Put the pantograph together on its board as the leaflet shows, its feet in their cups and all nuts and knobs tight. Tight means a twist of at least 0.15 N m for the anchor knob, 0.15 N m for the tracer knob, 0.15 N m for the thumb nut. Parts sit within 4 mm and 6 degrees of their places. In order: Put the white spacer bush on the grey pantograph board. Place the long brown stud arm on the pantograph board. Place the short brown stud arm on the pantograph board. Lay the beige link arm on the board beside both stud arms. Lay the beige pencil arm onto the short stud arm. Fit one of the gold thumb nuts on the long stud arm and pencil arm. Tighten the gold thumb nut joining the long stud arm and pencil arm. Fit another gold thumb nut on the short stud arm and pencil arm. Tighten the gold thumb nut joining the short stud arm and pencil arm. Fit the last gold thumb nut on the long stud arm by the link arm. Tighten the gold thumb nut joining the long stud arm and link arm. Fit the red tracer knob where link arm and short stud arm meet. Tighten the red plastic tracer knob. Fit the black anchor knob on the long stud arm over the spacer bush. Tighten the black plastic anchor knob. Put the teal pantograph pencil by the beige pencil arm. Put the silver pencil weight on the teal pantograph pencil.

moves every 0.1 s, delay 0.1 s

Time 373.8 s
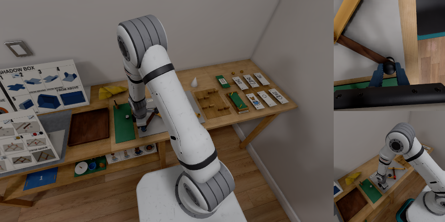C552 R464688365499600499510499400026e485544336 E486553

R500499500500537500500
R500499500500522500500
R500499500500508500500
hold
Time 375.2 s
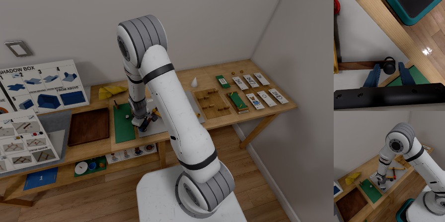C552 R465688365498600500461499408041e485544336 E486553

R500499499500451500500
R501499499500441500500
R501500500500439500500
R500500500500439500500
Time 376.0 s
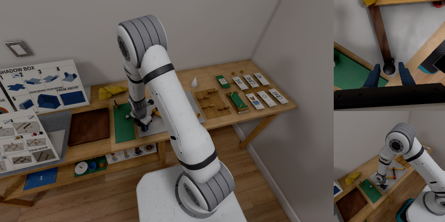C552 R464688364500600499589500454041e485544336 E486553

R500499500500439500500
R500499500500439500500
R500500500500439500500
R500500500500439500500
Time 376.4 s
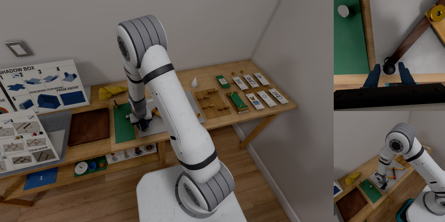C552 R464688364501600499591500541041e485544336 E486553

R500500500500445500500
R500500500500467500500
hold
hold
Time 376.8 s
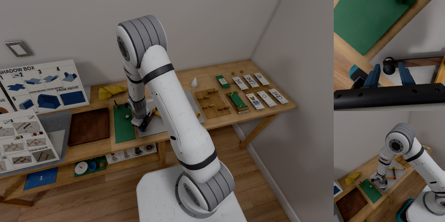C552 R465688363501600500540500591041e485544336 E486553

R500499499500500500500
hold
hold
hold
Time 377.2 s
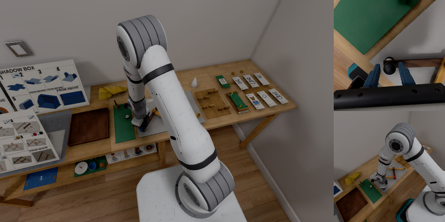C552 R465688363501600500539500592041e485544336 E486553

R500500500500500500494
hold
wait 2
R501500500500500500494
hold
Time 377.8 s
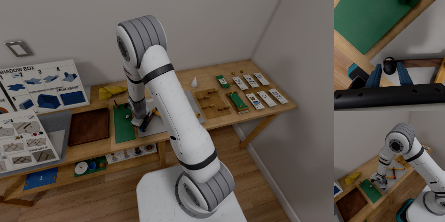C552 R465688363501600500539500592030e485544336 E486553

R500500500500500500494
hold
R500500500500500500494
hold
R500500500500500500494
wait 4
R500500500500504500500
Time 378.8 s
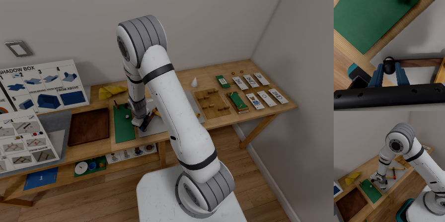C552 R465688363501600500539500592026e485544336 E486553

R500500500500518500500
R499500500500533500500
R499500500500539500500
R499500500500540500500
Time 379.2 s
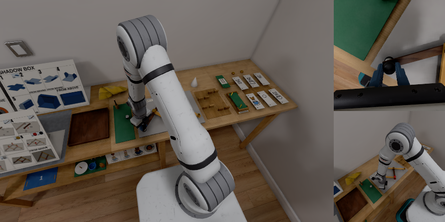C552 R465688363501600499567500575026e485544336 E486553

R500500500500540500500
R500499500500541500500
R500499500500541500500
R500499500500540500500
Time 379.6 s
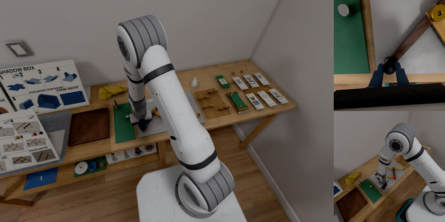C552 R464688363501600499597500524026e485544336 E486553

R500499500500540500500
R500499500500540500500
R500499500500540500500
R500499500500541500500
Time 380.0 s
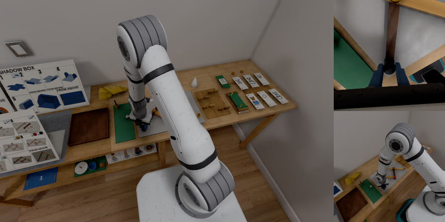C552 R464688364500600498594500466026e485544336 E486553

R500499500500541500500
R500499500500540500500
R500499500500540500500
R500499500500540500500
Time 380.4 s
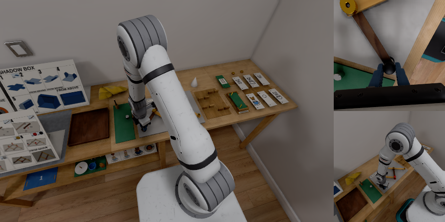C552 R464688365499600499558500419026e485544336 E486553

R500499500500541500500
R500499500500541500500
R500499500500540500500
R500499500500540500500
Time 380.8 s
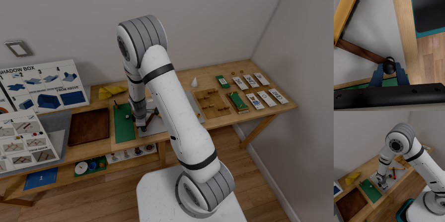C552 R464688365498600500502500400026e485544336 E486553

R500499500500537500500
R500499500500522500500
hold
R500499500500501500500
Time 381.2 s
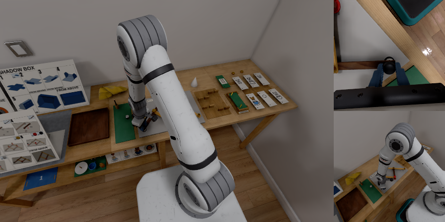C552 R465688365498600500461500408026e485544336 E486553

hold
hold
R500500500500500500515
hold
hold
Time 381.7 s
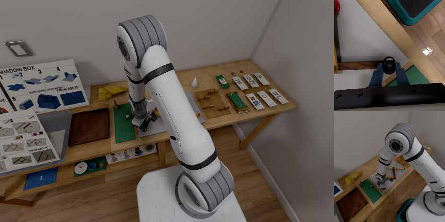C552 R465688366498600500461500408029e485544336 E486553

hold
hold
hold
R500500500500494500500
R500500499500473500500
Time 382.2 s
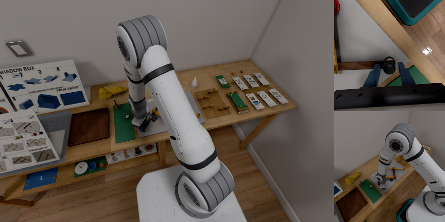C552 R465688366498600500461500408041e485544336 E486553

R501499499500451500500
R501499500500441500500
R500500500500439500500
R500500500500439500500
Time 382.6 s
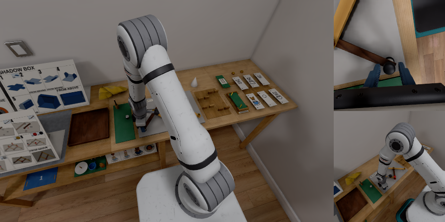C552 R464688365499600499519500402041e485544336 E486553

R500500500500439500500
R500500500500440500500
R500500500500440500500
R501500500500439500500
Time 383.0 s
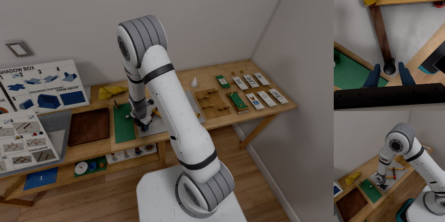C552 R464688364499600499589500454041e485544336 E486553

R501499500500439500500
R500499500500439500500
R500500500500439500500
R500500499500439500500
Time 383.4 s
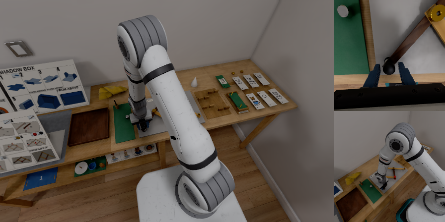C552 R464688364501600499591500541041e485544336 E486553

R500500499500445500500
R500500500500467500500
R500500500500488500500
hold
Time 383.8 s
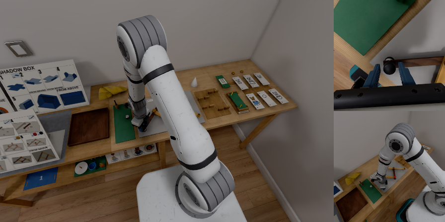C552 R465688363501600499541500591041e485544336 E486553

hold
hold
R500500500500501500494
hold
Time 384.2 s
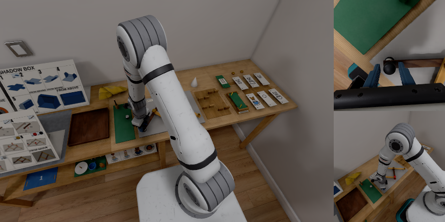C552 R465688363501600499539500592041e485544336 E486553

hold
R500499500500500500494
R500499500500500500494
R500500500500500500494
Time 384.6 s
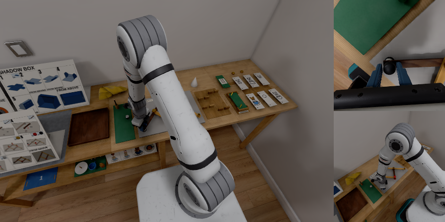C552 R465688363501600499540500592029e485544336 E486553

R500500500500500500494
R500500500500500500494
hold
R500500500500500500494
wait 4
R500500500500503500500
R500500500500518500500
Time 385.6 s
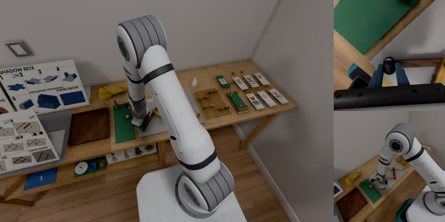C552 R465688363501600499540500592026e485544336 E486553

R500500500500533500500
R500500500500539500500
R500500500500540500500
R500500500500541500500
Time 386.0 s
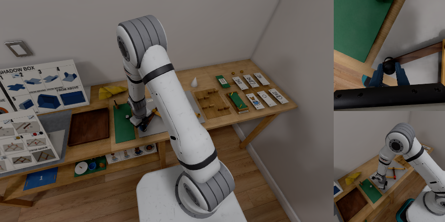C552 R465688363501600499572500569026e485544336 E486553

R500500500500541500500
R500500500500540500500
R500500500500540500500
R500500500500540500500
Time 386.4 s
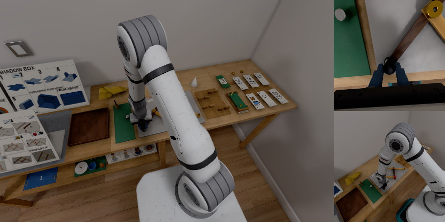C552 R464688364500600499599500517026e485544336 E486553

R500500500500540500500
R500500500500540500500
R500500500500541500500
R500500500500541500500
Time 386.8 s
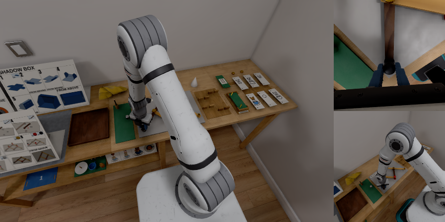C552 R464688364499600499591500459026e485544336 E486553

R500500500500540500500
R500500500500540500500
R500500500500540500500
R500500500500541500500
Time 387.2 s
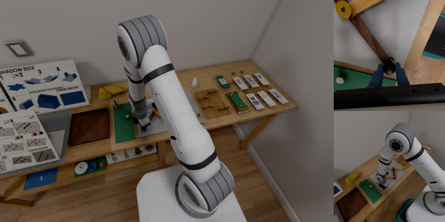C552 R464688365499600499552500414026e485544336 E486553

R500500500500541500500
R500500500500540500500
R500500500500540500500
R500500500500537500500
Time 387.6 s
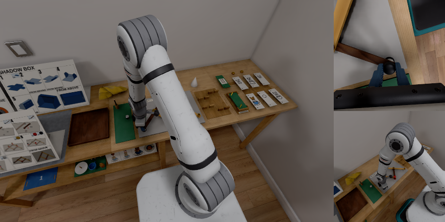C552 R465688365499600500494500400026e485544336 E486553

R500500500500522500500
hold
R500500500500501500500
hold
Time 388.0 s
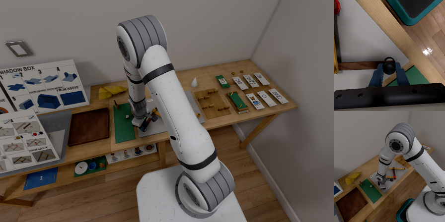C552 R465688365499600501461500408026e485544336 E486553

hold
R500500500500500500515
hold
hold
hold
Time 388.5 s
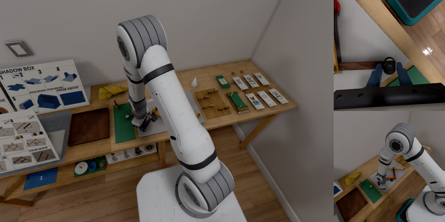C552 R465688365499600501461500408037e485544336 E486553

hold
hold
R500500500500494500500
R500500500500473500500
R500499500500451500500
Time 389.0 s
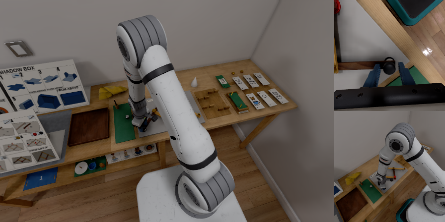C552 R465688365499600500464500407041e485544336 E486553

R500499500500441500500
R500500499500439500500
R501500499500439500500
R501500500500439500500
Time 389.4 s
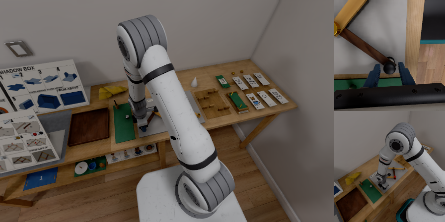C552 R464688365499600500541500409041e485544336 E486553

R500500501500440500500
R499500500500440500500
R500500499500439500500
R500499499500439500500
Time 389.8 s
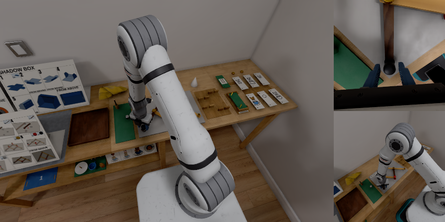C552 R464688364499600499597500475041e485544336 E486553

R501499500500439500500
R500500501500439500500
R500500500500439500500
R500500500500445500500
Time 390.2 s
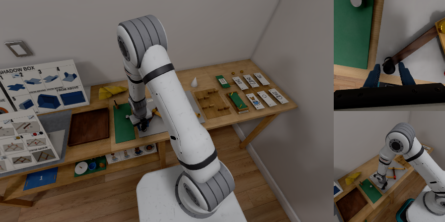C552 R465688363500600499580500560041e485544336 E486553

R500500500500467500500
R500500500500488500500
hold
hold
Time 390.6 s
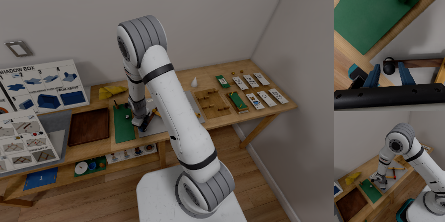C552 R465688363501600499539500592041e485544336 E486553

hold
R500500499500501500494
hold
hold
R500499500500500500494
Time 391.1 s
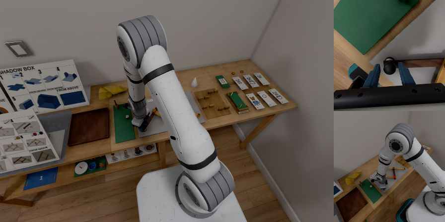C552 R465688363501600499540500592038e485544336 E486553

R500499500500500500494
R500500500501500500494
R500500500500500500494
R500500500500500500494
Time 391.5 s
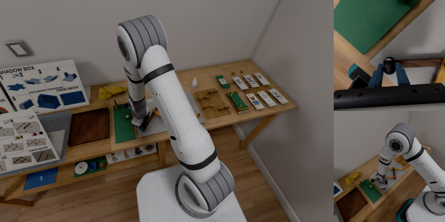C552 R465688363501600500540500592026e485544336 E486553

hold
R500500500500500500494
hold
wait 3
R500500499500503500500
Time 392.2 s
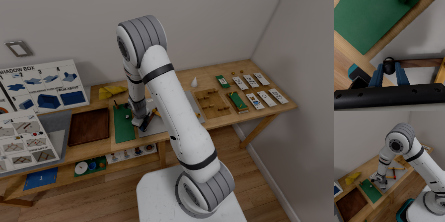C552 R465688363501600500540500592026e485544336 E486553

R500500499500518500500
R500500499500533500500
R500500500500539500500
R500500500500540500500
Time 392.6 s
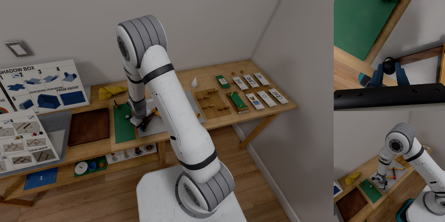C552 R465688363501600499567500575026e485544336 E486553

R500500500500541500500
R500500500500541500500
R500500500500540500500
R500500500500540500500
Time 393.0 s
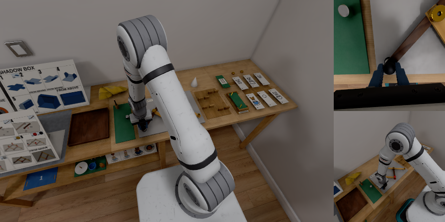C552 R464688364500600499597500524026e485544336 E486553

R500500500500540500500
R500500500500541500500
R500500500500541500500
R500500500500540500500
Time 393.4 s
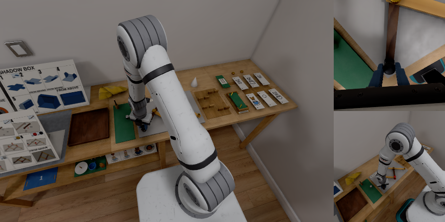C552 R464688364500600499594500465026e485544336 E486553

R500500500500540500500
R500500500500540500500
R500500500500540500500
R500500500500541500500
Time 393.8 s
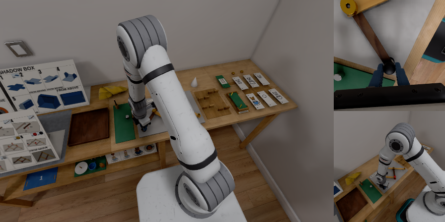C552 R464688365499600499558500419026e485544336 E486553

R500500500500541500500
R500500500500540500500
R500500500500540501500
R500500500500540501500
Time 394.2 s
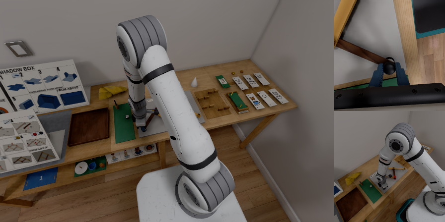C552 R465688365499600500502500400026e485544336 E486553

R500500500500537500500
R500500500500522500500
R500500500500508500500
hold
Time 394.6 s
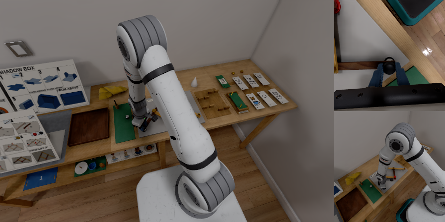C552 R465688365499600501461500408026e485544336 E486553

hold
R500500500500500500515
hold
hold
hold
